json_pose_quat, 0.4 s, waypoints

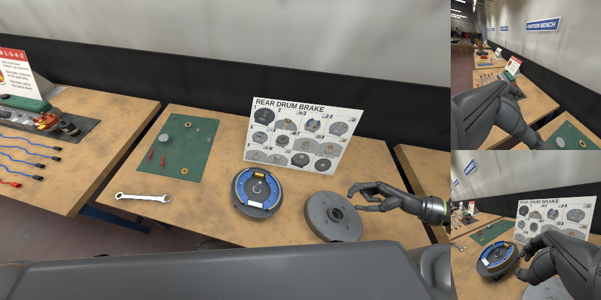R 232 -371 221, -5 76 -64, 100 7 0, 19, tips 12 23 104, 20 55 105, 6 55 105, -8 33 56, -18 33 50. L 365 410 472, 65 -36 -67, -51 -86 -3, 60, tips 13 11 103, 13 -88 104, 5 -37 63, -8 -33 58, -18 -33 51. Base. Head -3 54. Camera 122 -4 643, 58 -3 -81, -5 -100 0
{"right": {"position": [0.232, -0.371, 0.221], "rotation": [0.309, -0.619, -0.662, -0.288], "gripper": 0.019, "thumb": [0.012, 0.023, 0.104], "index": [0.020, 0.055, 0.105], "middle": [0.006, 0.055, 0.105], "ring": [-0.008, 0.033, 0.056], "little": [-0.018, 0.033, 0.050]}, "left": {"position": [0.365, 0.410, 0.472], "rotation": [0.094, 0.878, -0.249, 0.397], "gripper": 0.060, "thumb": [0.013, 0.011, 0.103], "index": [0.013, -0.088, 0.104], "middle": [0.005, -0.037, 0.063], "ring": [-0.008, -0.033, 0.058], "little": [-0.018, -0.033, 0.051]}, "base": [0.000, 0.000, 0.000], "head": [-0.051, 0.950]}

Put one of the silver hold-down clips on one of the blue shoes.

{"right": {"gripper": 0.020, "thumb": [0.012, 0.022, 0.104], "index": [0.019, 0.054, 0.105], "ring": [-0.009, 0.034, 0.056]}, "left": {"position": [0.470, 0.455, 0.419], "rotation": [0.155, 0.863, -0.223, 0.425], "thumb": [0.013, 0.010, 0.103], "index": [0.014, -0.089, 0.104], "middle": [0.005, -0.036, 0.063], "ring": [-0.008, -0.034, 0.056], "little": [-0.018, -0.033, 0.050]}}
